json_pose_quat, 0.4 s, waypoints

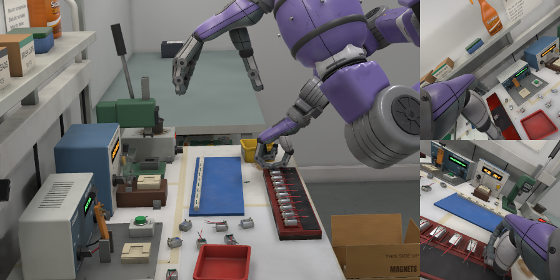R 431 -287 35, 4 13 -99, 100 -6 3, 0, tips 18 39 106, 20 52 108, 7 44 67, -10 41 60. L 534 264 370, 0 0 -100, -100 0 0, 96, tips 15 12 123, 21 -106 124, 4 -106 125, -13 -107 122. Base. Camera 492 1248 570, 6 -96 -28, -100 -5 -3
{"right": {"position": [0.431, -0.287, 0.035], "rotation": [0.034, -0.726, -0.685, -0.057], "gripper": 0.000, "thumb": [0.018, 0.039, 0.106], "index": [0.020, 0.052, 0.108], "middle": [0.007, 0.044, 0.067], "ring": [-0.010, 0.041, 0.060]}, "left": {"position": [0.534, 0.264, 0.370], "rotation": [0.000, 0.707, -0.707, 0.001], "gripper": 0.096, "thumb": [0.015, 0.012, 0.123], "index": [0.021, -0.106, 0.124], "middle": [0.004, -0.106, 0.125], "ring": [-0.013, -0.107, 0.122]}, "base": [0.000, 0.000, 0.000]}

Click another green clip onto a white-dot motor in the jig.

{"right": {"position": [0.429, -0.289, 0.037], "thumb": [0.017, 0.042, 0.105], "index": [0.019, 0.049, 0.106], "ring": [-0.010, 0.041, 0.061]}}
